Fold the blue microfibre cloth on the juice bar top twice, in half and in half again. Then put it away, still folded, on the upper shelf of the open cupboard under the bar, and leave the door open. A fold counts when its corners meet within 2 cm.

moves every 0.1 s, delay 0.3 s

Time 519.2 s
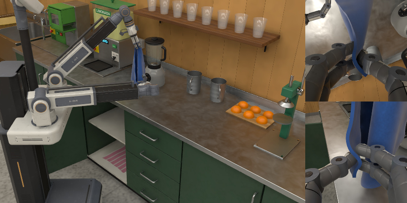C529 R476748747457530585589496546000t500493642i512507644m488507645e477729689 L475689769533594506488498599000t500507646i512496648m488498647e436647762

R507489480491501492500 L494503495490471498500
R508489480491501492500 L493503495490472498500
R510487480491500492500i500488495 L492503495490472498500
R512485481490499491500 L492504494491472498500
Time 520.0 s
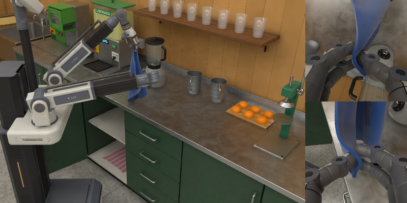C529 R484739728470562572587486548000t500494642i512507644m488507645e478703679 L470693765533594507414527544000t500507646i512496648m488498647e430651757

R512484482488500492500 L491507493493476498500
R511484483488499492500 L491507492494477498500
R509483483489499491500 L491507491495479498500
R508481484489498491500 L491508491495480498500
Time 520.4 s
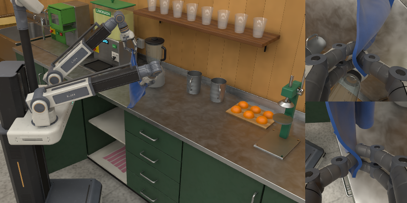C529 R491733719478577560584484551000t500494642i512507644m488507645e480690679 L466696762533594509405532505000t500507646i512496647m488497647e427655753

R508480485489498491500 L491509490496481498500
R508479486489498490500 L490510489497482498500
R506480485489497490500 L490510489497483497500
R505481486489497491500 L491509488498485497500
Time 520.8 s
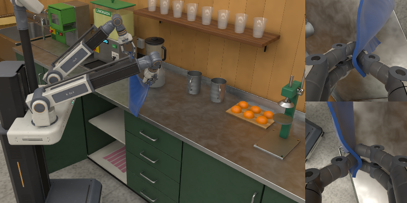C529 R496727712487588546581483556000t500494642i512507644m488507645e479679680 L463700759532594512410534474000t500507646i512496647m488497647e424659749

R504484486489497493500 L491509488499487498500
R502487487490497494500 L490508487499488498500
R499490487491498495500 L489507486500490498500
R497492487491498496500 L489507485500491499500
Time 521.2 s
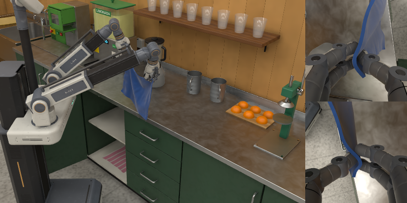C529 R499720706497594533577481561000t500494642i512507644m488507645e477671681 L460704755533593517419536454000t500507646i512496647m488497647e421663744

R496493486491498496500 L488507483501492499500
R495494487492498497500 L487506482502493498500
R494494487492498497500 L487506481502494498500
R493495487492498498500 L487506482502495499500
